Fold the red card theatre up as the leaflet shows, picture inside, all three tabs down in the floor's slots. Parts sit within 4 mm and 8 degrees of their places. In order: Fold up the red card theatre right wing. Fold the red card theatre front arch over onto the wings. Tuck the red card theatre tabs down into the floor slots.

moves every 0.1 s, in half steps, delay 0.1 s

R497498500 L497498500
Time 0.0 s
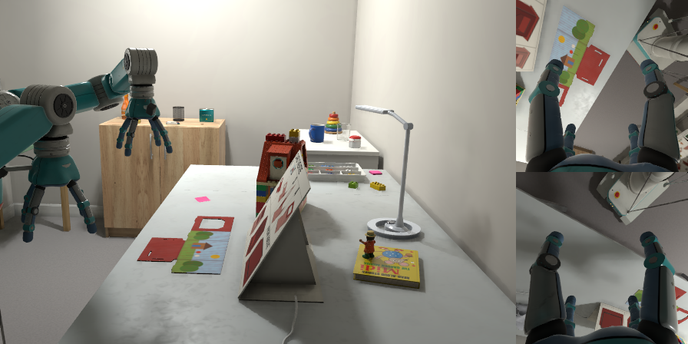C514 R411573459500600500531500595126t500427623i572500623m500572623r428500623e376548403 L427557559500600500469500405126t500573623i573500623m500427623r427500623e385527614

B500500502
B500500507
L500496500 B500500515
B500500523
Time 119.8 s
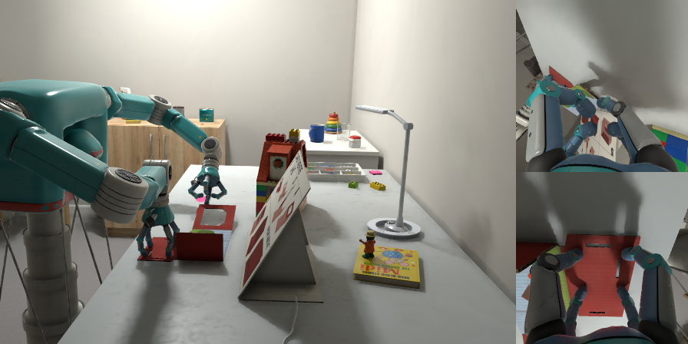C514 R434628562500600501430500571072t500457623i544500623m500543623r457500623e430569490 L458618642498571429503571571005t500499622i519500591m500481591r481500591e402550714

R496514496
Ri493500501 L498498490500500500500
Lt500499500
L496498492
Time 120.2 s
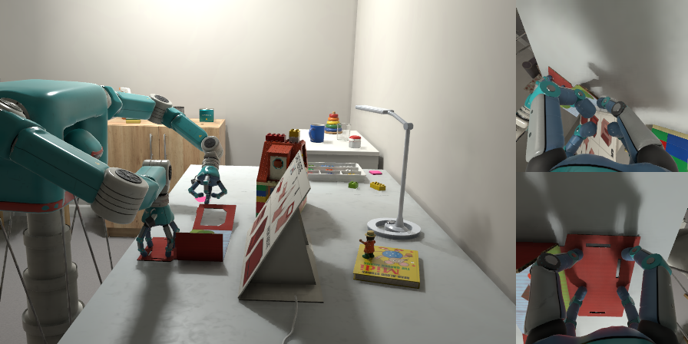C514 R434628562500600500430500572072t500457623i544500623m500543623r457500623e430569490 L458618642498572430502570572005t500499623i519500591m500481591r481500591e403550714

hold
hold
Ri492500500 L496496492
L496494490502502500500
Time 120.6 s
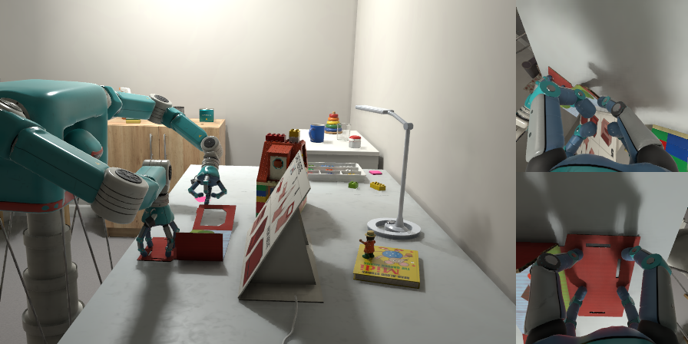C514 R434628562500600500430500572072t500457623i544500623m500543623r457500623e430569490 L457618642498572430502570572006t500500624i519500591m500481591r481500591e403550714

L498490488506502500500
L498486488508500502500
Ri491500501 L498484488510500500500t500497498
L496484486510500500500
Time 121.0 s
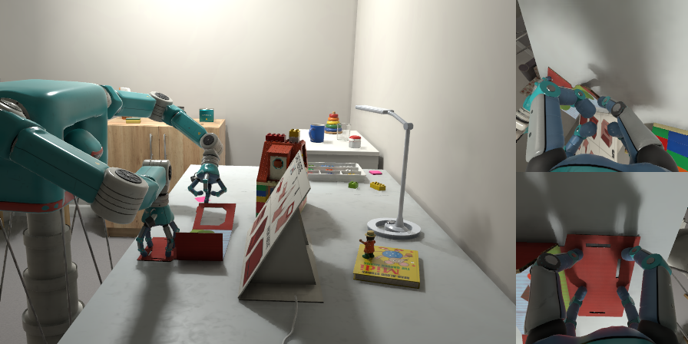C514 R434628562500600500430500572072t500457623i544500623m500543623r457500623e430569490 L457616641498575434502566575006t500501624i519500591m500481591r481500591e404547714

L498484486510500500500
Rr505500500 L498484484510502500500
Ri491500500 L498484484512502500500
L498484486512500502500
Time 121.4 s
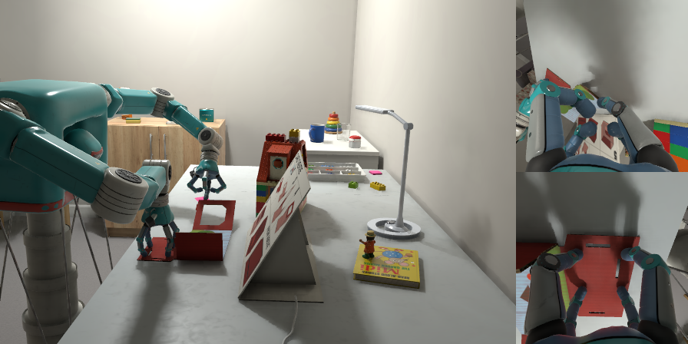C514 R434627562500600500430500571072t500457623i543500623m500543623r457500623e430569490 L457613639499581442503558581005t500500623i519500591m500481591r481500591e406543713

L498484486510500502500
L498486486510500500500
L498490488508500500500
L500492492506502500500
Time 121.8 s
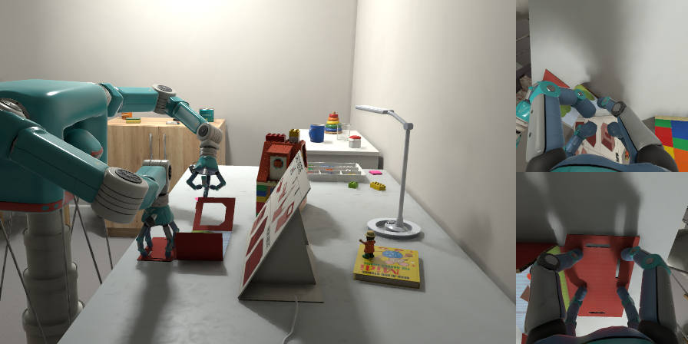C514 R434628562500600500430500571072t500457623i543500623m500543623r457500623e430569490 L457610638499586448503552586005t500499623i519500591m500481591r481500591e408540712

Ri491500500 Lt500499499
hold
L498498496
Lt500499500
Ri490500500
hold
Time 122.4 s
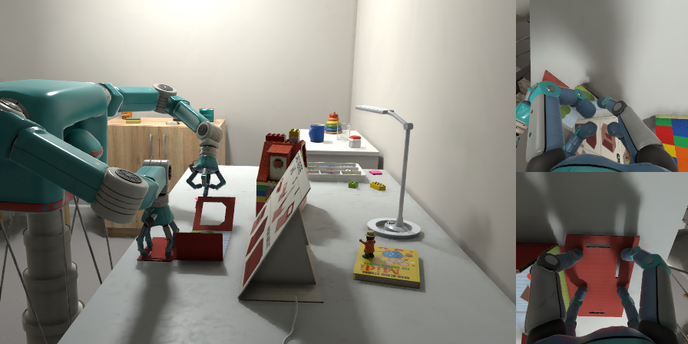C514 R434628562500600500430500571072t500457623i543500623m500543623r457500623e430569490 L457610637498586450503551586006t500500623i519500591m500481591r481500591e409540712

hold
L498496492502500500500
L498494490
L500492488504500502500
L500492488506500502500
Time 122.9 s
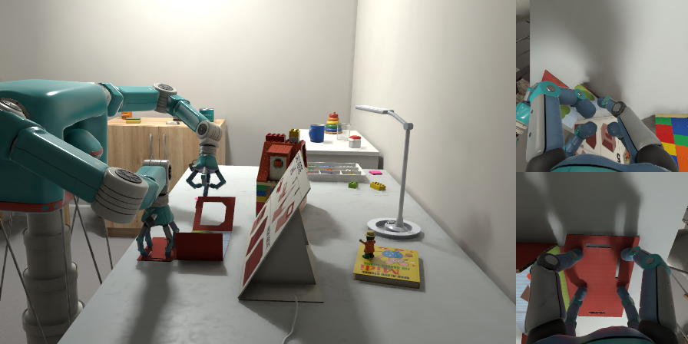C514 R434628562500600500430500571072t500457623i543500623m500543623r457500623e430569490 L457609637499587451503549587006t500500623i519500591m500481591r481500591e410539711

Ri490500499 L498492486506500500500
L496490486506500500500
L498490484506502500500
Rr505500500 L498490484506502500500
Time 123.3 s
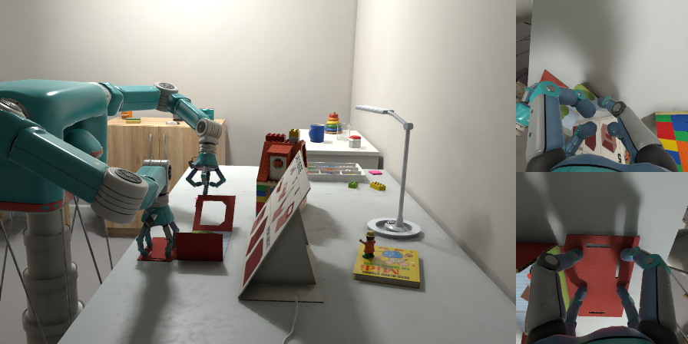C514 R434628562500600500430500571072t500457623i541500623m500542623r457500623e430569490 L457608636499589455503545589006t500500623i519500591m500481591r481500591e411538710

L498492484506500502500
Ri496500501 L498492484506500502500
L498494484506500500500
R500514498i497500501m500501501 L498494486506500500500
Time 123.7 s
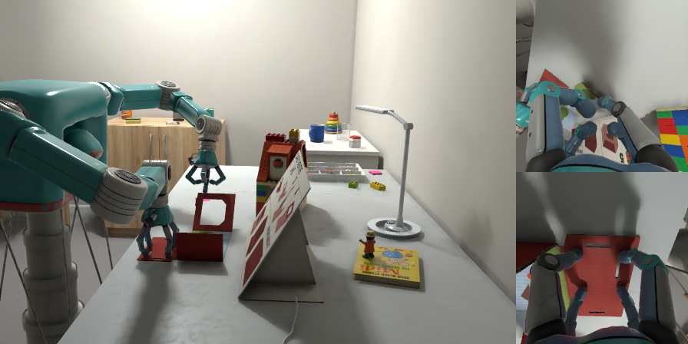C514 R434628562500600501430499571072t500457623i539500622m500542623r458500623e430569490 L457605634499592460503540592006t500500623i519500591m500481591r481500591e414536708

Ri498500501 L498494486504502500500
Ri499500501 L498496488504502500500
Ri500500501
L498502494500500502500
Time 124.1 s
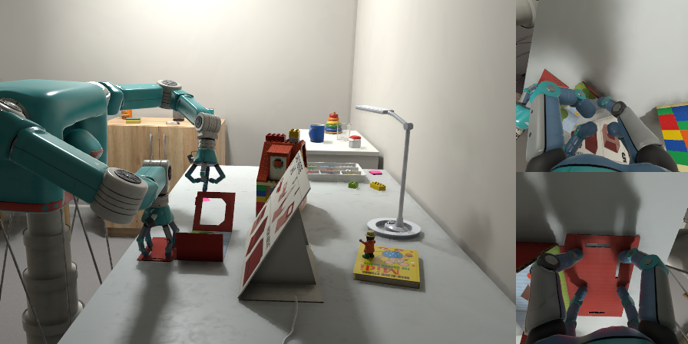C514 R434628562500600501430499571072t500457623i539500623m500542623r458500623e430569490 L457604632499593464503536593005t500500623i519500591m500481591r481500591e415535707

Ri501500501 L498502494
Ri502500501
Ri503500502r504500500
hold
Ri504500502r503500500
hold
Ri505500502m500502501
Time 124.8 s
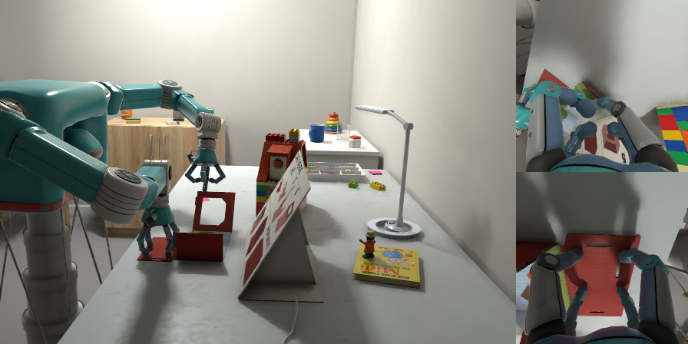C514 R434628562500600501430499571072t500457623i539500623m500542623r459500623e430569490 L457604632499593464503536593005t500500623i519500591m500481591r481500591e415535707

Ri506500501 L496498492502500500500
Ri506500502r502500501 L496496490
Ri507500502r501500501 L498494488504502500500
Ri508500502 L498494486506502500500t500499500
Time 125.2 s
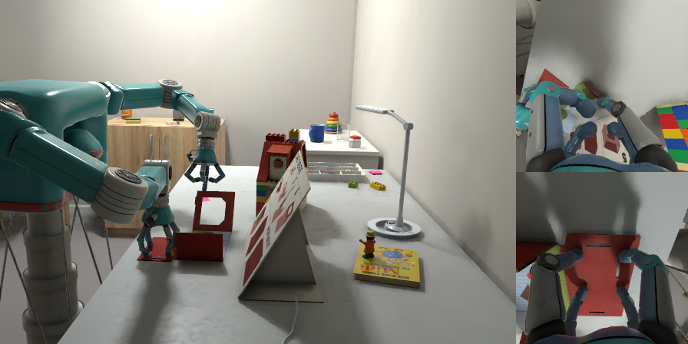C514 R434628562500600501430499571072t500457623i540500623m500542623r459500623e430569490 L457603631499594466503534594005t500500623i519500591m500481591r481500591e416534706

L498492484508500500500t500499500
Ri509500501 L498492484508500502500t500500501
Rr499500500 L498494484508500502500t500500499
Ri510500501 L498494484508500500500t500500499
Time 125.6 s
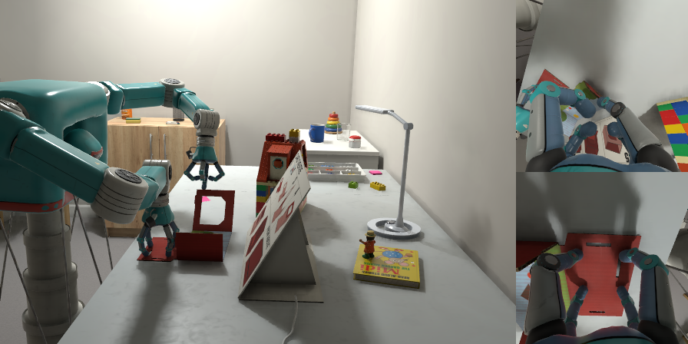C514 R434628562500600501430499571072t500457623i540500623m500542623r459500623e430569490 L457601629499596471503529596006t500500624i519500591m500481591r481500591e419533703

Rr498500500 L496494482508500500500t500500499
Ri511500501 L498492482506500500500
L498494484506502502500
Ri512500501r497500500 L498494486506502502500
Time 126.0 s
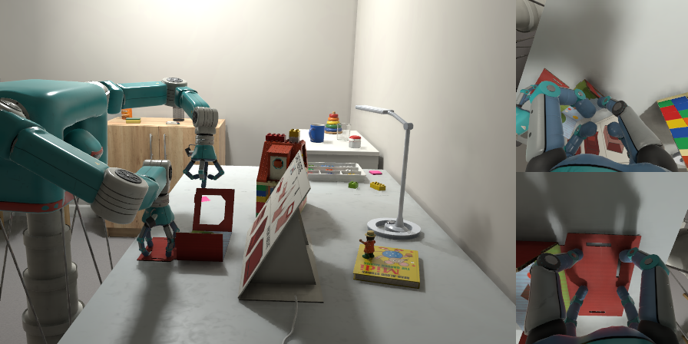C514 R434628562500600501430499571072t500457623i540500623m500542623r459500623e430569490 L457599626499597477503523597006t500500623i519500591m500481591r481500591e422532700

Rm500502500 L498496488506500500500
Ri513500501r496500500 L498498490
L498500492502500500500
Ri514500501 L498500494t500499501
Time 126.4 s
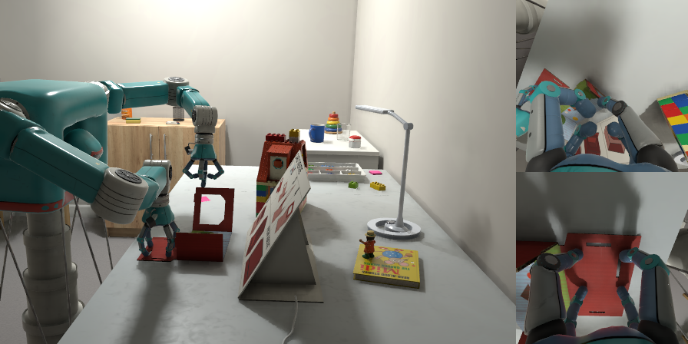C514 R434628563500600501430499571072t500457623i540500623m500543623r458500623e430569490 L457598625500598480503520598006t500500623i519500591m500481591r481500591e424531699

Rr496500501
Ri515500501
Rm500502501
Ri515500501r496500501 Lt500501500
Ri515500501
Ri515500501
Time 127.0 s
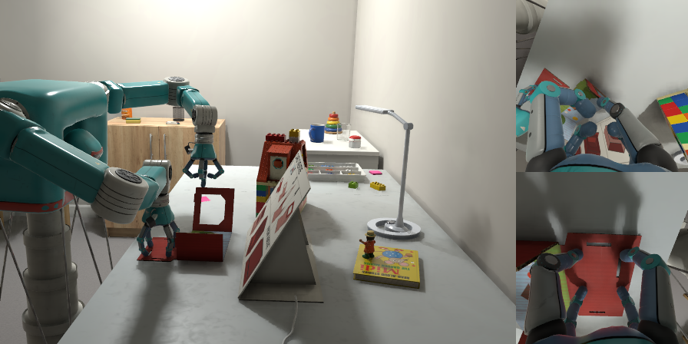C514 R434628563500600501430499571072t500457623i542500623m500543623r458500623e430569490 L457598625500598480503520598005t500500623i519500591m500481591r481500591e424531698

Rr495500501
Ri515500501 L498504502498500502500
L498506508496500502500
L498512514492500500500
Rr495500501 L498516520486500500500
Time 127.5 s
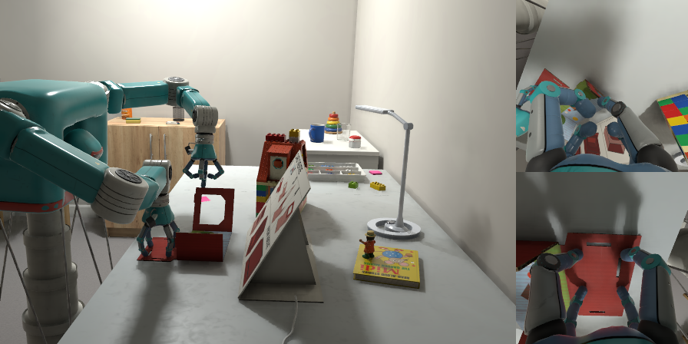C514 R434628563500600501430499571072t500457623i543500623m500543623r458500623e430569490 L457599626499598478503522598006t500500624i519500591m500481591r481500591e422532701

L498520522482500500500
L500524524480500500500
Rm500503500 L498522524480500500500
L498518520484502500500t500499499
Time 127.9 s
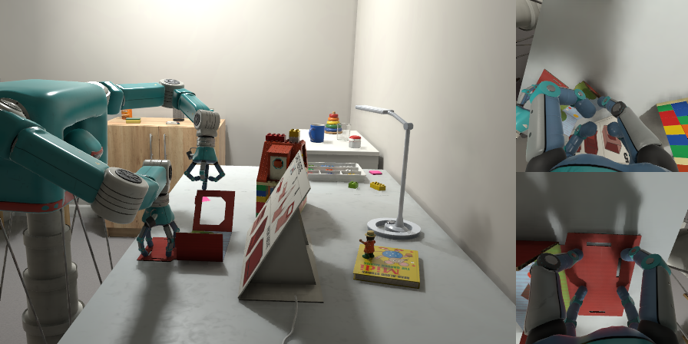C514 R434628563500600501430500571072t500457623i543500623m500543623r458500623e430569490 L457603632499594466503534594006t500500624i519500591m500481591r481500591e415535707

L500510512490506496500
Rr494500500 L504502506494510492500
Ri514500501 L506498502494514488500
Rm500501500 L508498504494516486500
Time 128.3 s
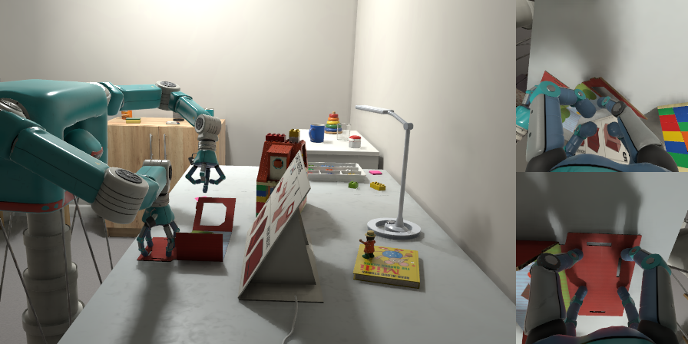C514 R434628563500600501430500571074t500457623i543500623m500544623r458500623e431569490 L458605634500591459510541591005t500499623i519500591m500481591r481500591e412537709

L508496504492518486500
L508496504492520484500
Rm500500501 L510498504494520482500
L510498504492522482500
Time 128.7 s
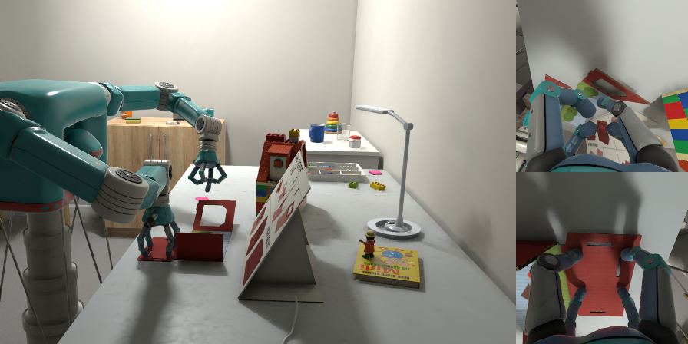C514 R434628563500600500430500571074t500457623i543500623m500544623r456500623e431569490 L460605634504588453527544585005t500499623i519500591m500481591r481500591e410538711

Rm500499501r497500501 L510498504492524482500
Ri513500501 L510498504492524480500
Rm500499500r499500501 L510496504490524480500
Rr500500501 L512496504490526480500
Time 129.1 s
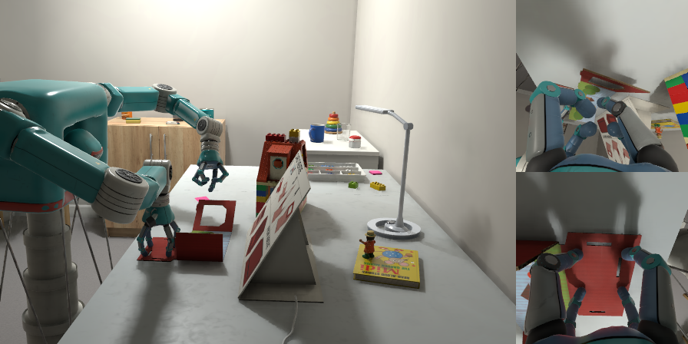C514 R434627563500600501430499571074t500457623i544500623m500544624r455500623e431569490 L462605635507584446548544576005t500499623i519500591m500481591r481500591e408540712

L512498504492526478500e492510504
Ri511500501m500499500r501500500 L510498502490526478500e496506502
Ri510500501m500499500 L510496502490526478500e494516502
Rr501500500 L512496504490526478500e496522500
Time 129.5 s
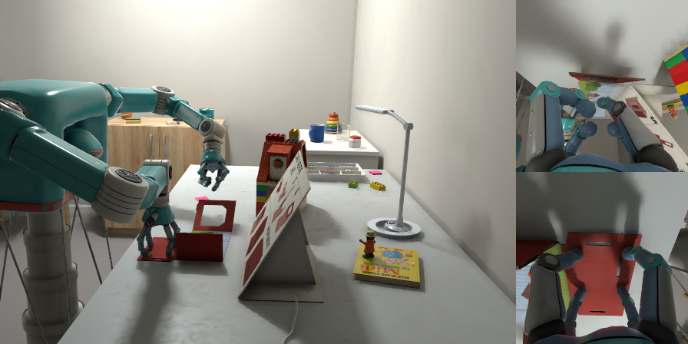C514 R434627563500600501430500571073t500457623i545500623m500543623r455500623e431569490 L465604636509578438568540561005t500499623i519500591m500481591r481500591e406543713

Ri509500501m500498500r502500500 L512496504490528478500
L512498504492528478500
Ri508500501 L512498504492526478500
Rr503500500 L512498504490526478500
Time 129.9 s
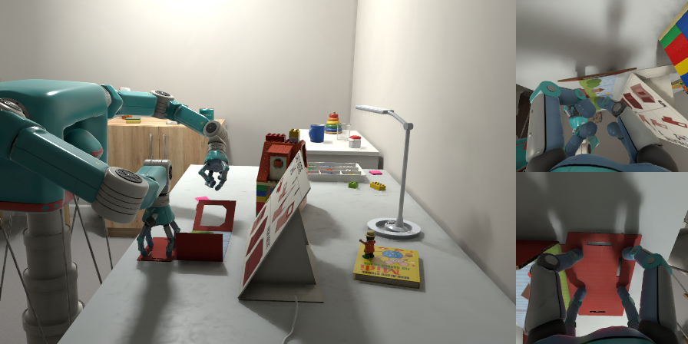C514 R434628563500600500430500571073t500457623i545500623m500543623r455500623e431569490 L467604636507572431585532542005t500499623i519500591m500481591r481500591e406547713

Ri507500501 L510498504490526480500
Rr504500500 L510496504492524480500
Ri506500501 L510496502492524480500
Rr505500500 L512498502492522482500
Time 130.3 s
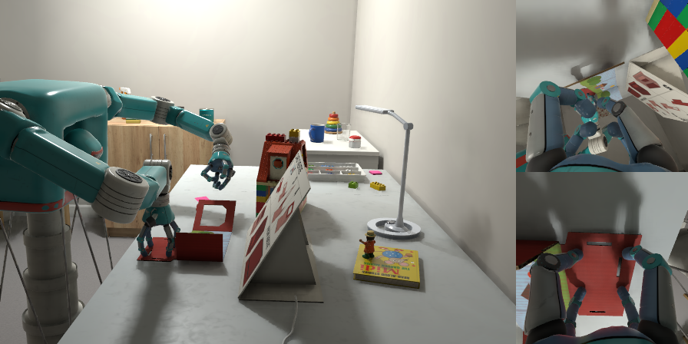C514 R434628563500600500430500571073t500457623i545500623m500543623r455500623e431569490 L470603637504566425595520523005t500499623i519500591m500481591r481500591e406552711

Ri505500501 L510500502492522484500
Rm500497500r505500500 L508498502492520484500
Ri504500502r505500500 L508498500494518484500
Rr505500500 L508496502494516486500
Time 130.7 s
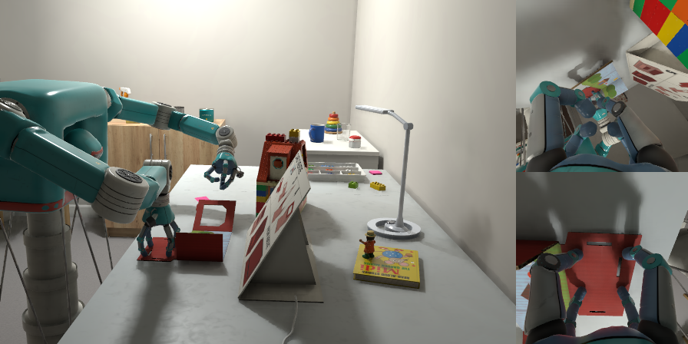C514 R434628563500600501430500571073t500457623i545500623m500543623r456500623e431569490 L472603638499560420599509506005t500499623i519500591m500481591r481500591e408557709

Ri503500502r505500500 L506498502494514488500
L504498502496512490500
Ri503500501 L502498500498508494500
hold
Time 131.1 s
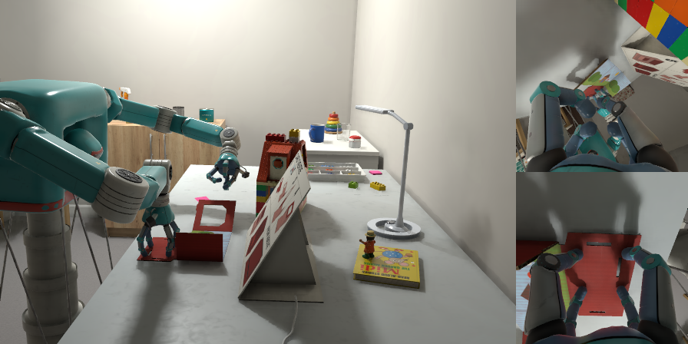C514 R434627563500600500430500571072t500457623i545500623m500542623r457500623e431569490 L473603638496557418600500496005t500499623i519500591m500481591r481500591e409559708

Ri502500501
hold
Lt500501501
Ri501500501 Lt500511504i503500509m500497509r497500509
Lt500535508i517500526m500483526r483500526
Ri500500501m500499499 Lt500557504i539500532m500460532r461500532
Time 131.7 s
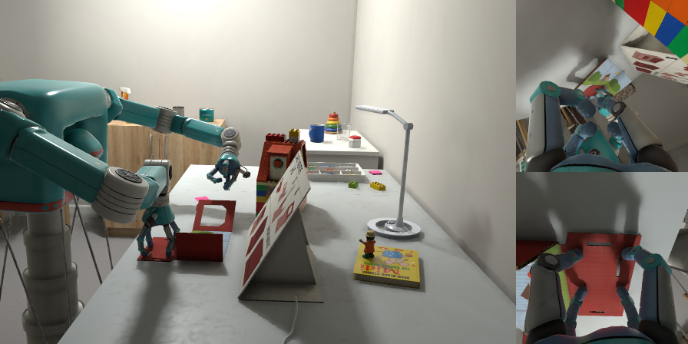C514 R434628563500600500430500571072t500457623i545500623m500542623r457500623e431569490 L473603638496557418600500495011t500505625i520500595m500480595r480500595e409559708

Lt500560497i548500523m500451523r452500523
Li537500510m500463510r464500510
Ri499500501m500501500 Lt500523494i522500500m500478500r478500500
Lt500509497
